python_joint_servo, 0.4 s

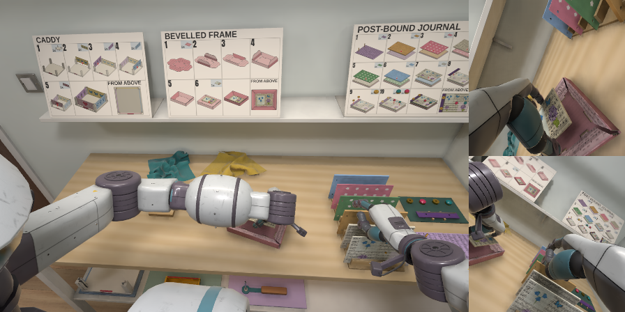R joints 63 109 -79 127 -15 -15 105, 500 -534 997, 37 3 -93, 93 7 37, 0, tips 44 95 117, 40 136 149, 7 50 80. L joints 83 -3 -93 87 21 -100 62, 637 -235 870, 14 47 -87, -96 28 0, 61, tips 22 -4 153, 22 -115 155, 9 -56 78. Torso joints 511. Base. Camera 35 -251 1653, 75 13 -65, 13 -99 -5
right.servo_j([1.106, 1.903, -1.383, 2.220, -0.255, -0.267, 1.839])
right.gripper.move(0.000)
right.move_thumb(0.044, 0.095, 0.117)
right.move_index(0.040, 0.136, 0.149)
right.move_middle(0.007, 0.050, 0.080)
left.servo_j([1.452, -0.049, -1.629, 1.511, 0.364, -1.746, 1.078])
left.gripper.move(0.061)
left.move_thumb(0.022, -0.004, 0.153)
left.move_index(0.022, -0.115, 0.155)
left.move_middle(0.009, -0.056, 0.078)
torso.move(0.511)
base.move(0.000, 0.000, 0.000)

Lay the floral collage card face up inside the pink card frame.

right.servo_j([1.109, 1.904, -1.386, 2.219, -0.258, -0.265, 1.841])
right.move_thumb(0.043, 0.096, 0.117)
right.move_index(0.040, 0.135, 0.150)
left.servo_j([1.385, 0.069, -1.536, 1.601, 0.373, -1.573, 1.146])
left.gripper.move(0.046)
left.move_thumb(0.022, -0.013, 0.154)
left.move_index(0.022, -0.105, 0.156)
